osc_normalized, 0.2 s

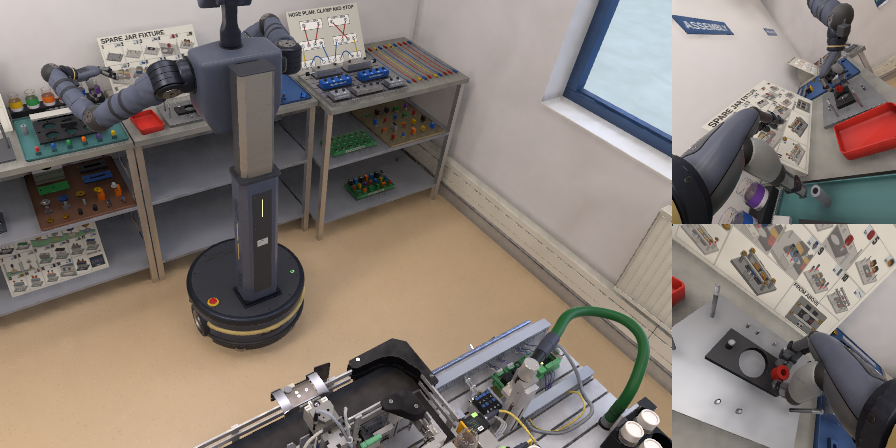R 492 -27 45, 1 0 -100, 100 -1 1, 19, tips 14 28 124, 24 62 125, 7 63 125, -10 43 56, -22 42 51. L 581 328 143, 15 -48 -86, -25 83 -50, 96, tips 15 12 123, 21 -106 124, 4 -106 125, -13 -107 122, -28 -104 102. Base. Camera -1596 702 1247, 61 -45 -65, -53 -84 8

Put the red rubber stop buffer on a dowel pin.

[0.000, 0.000, 0.000, 0.000, 0.000, 0.000, 0.43, 0.000, -0.029, 0.000, 0.001, 0.035, 0.000, -0.001, 0.028, 0.000, 0.000, -0.007, 0.013, -0.001, 0.000, 0.009, 0.000, 0.000, 0.000, 0.000, 0.000, 0.000, -1.00, 0.000, 0.000, 0.000, 0.000, 0.000, 0.000, 0.000, 0.000, 0.000, 0.000, 0.000, 0.000, 0.000, 0.000, 0.000, 0.000, 0.000, 0.000]
